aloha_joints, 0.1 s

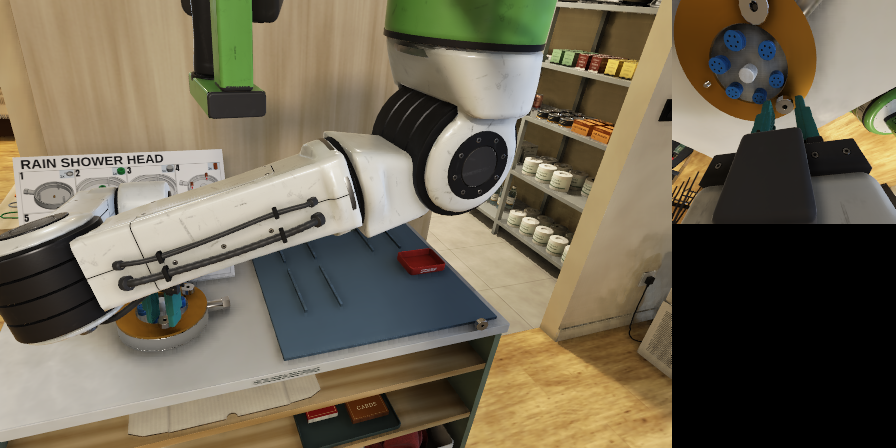R joints -88 75 105 95 -74 -77 25, 683 267 917, 0 0 -100, -58 -82 0, 31. Torso joints 533. Base. Camera -5 287 1463, 78 -41 -47, -43 -90 7
[-1.540, 1.310, 1.840, 1.655, -1.284, -1.335, 0.430, 0.33, 0.533, 0.000, 0.000, 0.000]

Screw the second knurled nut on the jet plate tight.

[-1.554, 1.278, 1.810, 1.660, -1.255, -1.367, -0.021, 0.33, 0.533, 0.000, 0.000, 0.000]
